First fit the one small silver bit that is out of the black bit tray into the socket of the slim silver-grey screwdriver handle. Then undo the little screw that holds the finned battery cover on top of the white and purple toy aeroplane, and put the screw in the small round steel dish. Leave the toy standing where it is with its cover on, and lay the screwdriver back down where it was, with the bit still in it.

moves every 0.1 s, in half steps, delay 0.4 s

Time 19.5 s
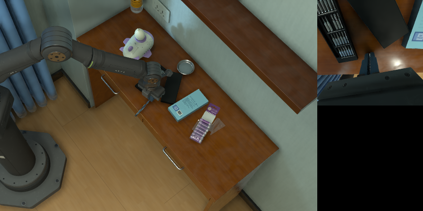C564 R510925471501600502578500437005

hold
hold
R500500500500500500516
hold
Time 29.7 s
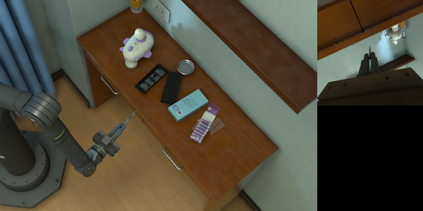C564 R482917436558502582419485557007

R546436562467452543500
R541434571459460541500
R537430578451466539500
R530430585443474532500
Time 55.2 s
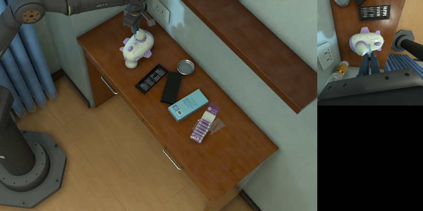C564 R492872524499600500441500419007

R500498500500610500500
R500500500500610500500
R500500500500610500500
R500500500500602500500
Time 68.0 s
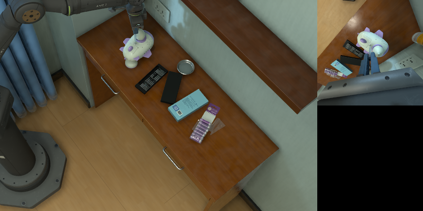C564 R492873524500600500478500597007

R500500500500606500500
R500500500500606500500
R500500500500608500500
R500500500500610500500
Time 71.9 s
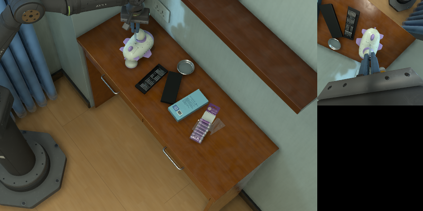C564 R492872524500600500400500510007

R500504500500444500500
R500504500500412500500
R500504500500398500500
R500504500500392500500
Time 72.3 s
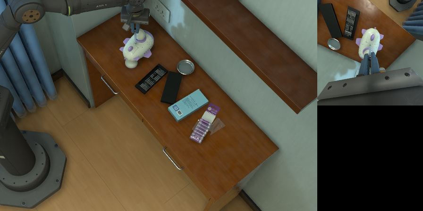C564 R492873524500600500400500508007

R500504500500392500500
R500504500500390500500
R500504500500392500500
R500504500500390500500
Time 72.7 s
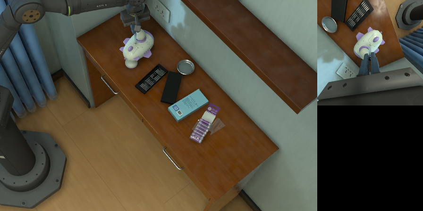C564 R492873524500600500411500453007

R500504500500394500500
R500504500500390500500
R500504500498390499500
R500504500498392499500
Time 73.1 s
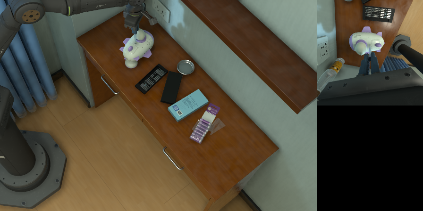C564 R492873524500600501472501404007

R501504498500394500500
R501504498500390500500
R500504500500390500500
R500504500498390499500
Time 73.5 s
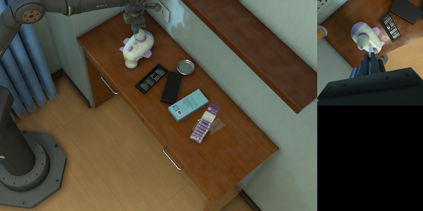C564 R492873524500600500550500413007

R500504500500392500500
R501504498500392500500
R501504498500392500500
R500504500500390500500
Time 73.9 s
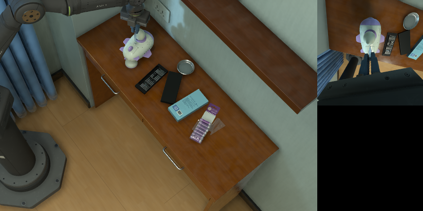C564 R492873524500600500597500475007

R500504500500394500500
R500504500500394500500
R500504500500392500500
R500504500501400498500
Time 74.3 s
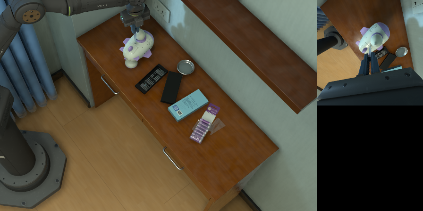C564 R492873524500600500585500552007

R500504500501436498500
hold
R500504500500496500500
hold
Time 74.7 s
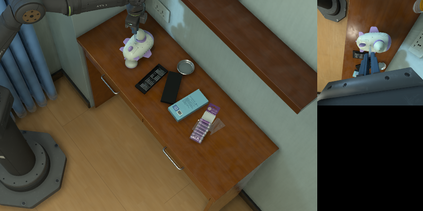C564 R492873524500600500523500597007

hold
R500498500
R500494500500508500500
R500494500500544500500
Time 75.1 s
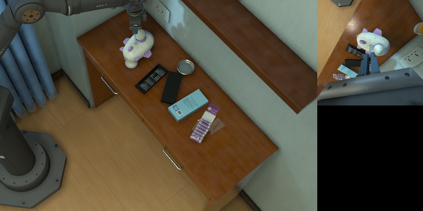C564 R492873524500600500495500600007

R500496500500586500500
R500498500500606500500
R500500500500606500500
R500500500500606500500
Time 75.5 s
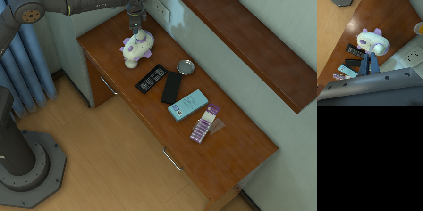C564 R492873524500600500497500600007

R500500500500610500500
R500500500499608502500
R500500500499610502500
R500500500500608500500
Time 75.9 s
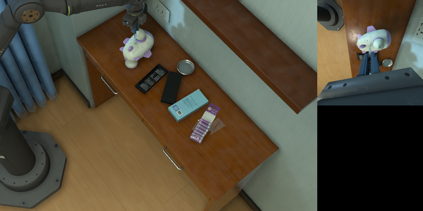C564 R492872524500600500562500579007

R500500500498608499500
R500500500500610500500
R500500500500610500500
R500498500500608500500
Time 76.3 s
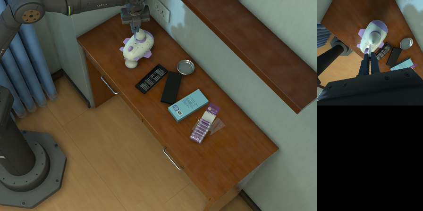C564 R492872524500600500600500508007

R500500500500606500500
R500500500500608500500
R500500500500610500500
R500500500500610500500
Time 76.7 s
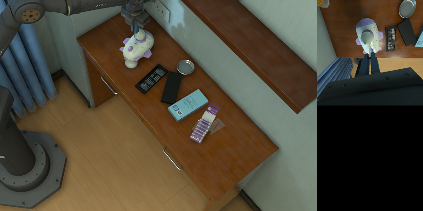C564 R492872524500600500574500433007

R500500500500606500500
R500500500500610500500
R500500500500610500500
R500500500500608500500
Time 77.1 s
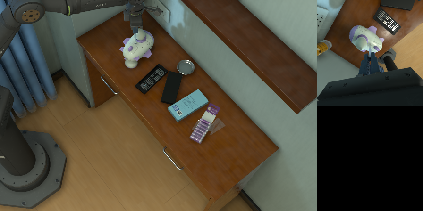C564 R492872524500600500503500400007

R500500500500608500500
R500500500500606500500
R500500500498600499500
R500500500498566499500
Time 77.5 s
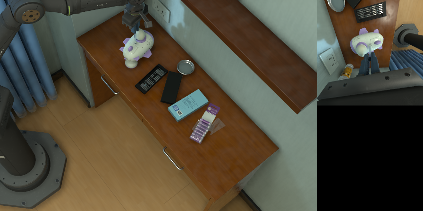C564 R492872524500600500430500429007

hold
hold
R500500500500500500500
hold
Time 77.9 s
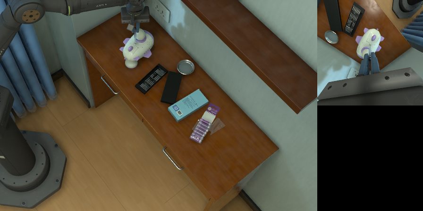C564 R492872524500600500400500500007

hold
hold
R501500503
hold
R499500502
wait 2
R500502500
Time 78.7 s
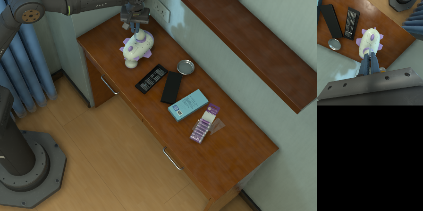C564 R492872524500600500401500510007

R500504500
R500506500
R500506500
R500504500500492500500
R500504500500480500500
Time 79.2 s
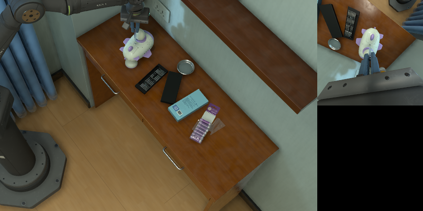C564 R492873524500600500401500510007

R500504500500446500500
R500504500500410500500
R500504500502396501500
R500504500502394501500
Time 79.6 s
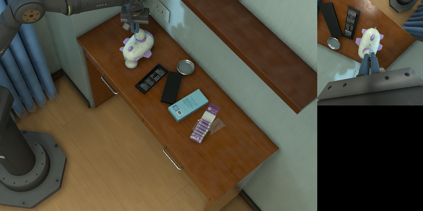C564 R492873524500600500400500506007

R500504500500394500500
R500504500500394500500
R500504500500392500500
R500504500500394500500
